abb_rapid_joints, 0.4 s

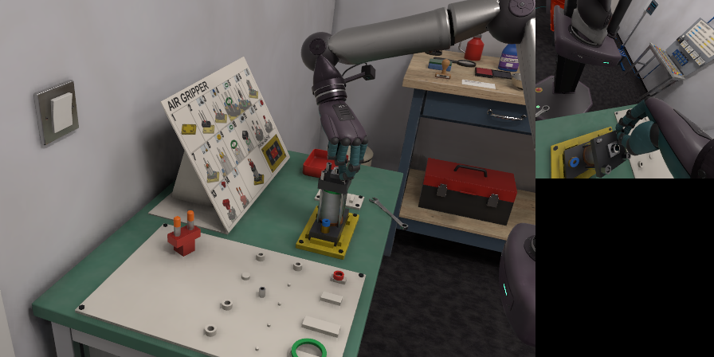R joints 41 40 49 80 0 96 -128, 472 -20 155, 0 0 -100, -70 71 0, 0, tips 15 39 123, 24 54 126, 6 55 125, -10 43 56, -22 42 51. Torso joints 634. Base. Camera 344 881 588, 27 -85 -46, -94 -33 6
MoveAbsJ [40.7,39.9,48.5,79.8,-0.2,96.0,-128.1], vmax, fine, tool0;
g_MoveTo 0.0;
Set_thumb [15.0,39.1,123.5];
Set_index [24.2,53.7,126.4];
Set_middle [5.8,54.5,125.2];
Set_ring [-9.8,43.1,56.1];
Set_little [-21.7,41.6,50.8];
Set_torso [634.0];
Set_base [0.0,0.0,0.0];

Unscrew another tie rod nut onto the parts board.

MoveAbsJ [40.8,38.4,49.2,77.7,0.9,99.3,-127.2], vmax, fine, tool0;
Set_thumb [15.9,46.0,121.1];
Set_index [23.2,48.0,124.0];
Set_middle [5.5,50.5,123.0];
Set_ring [-9.9,43.3,56.0];
Set_little [-21.3,41.6,50.7];
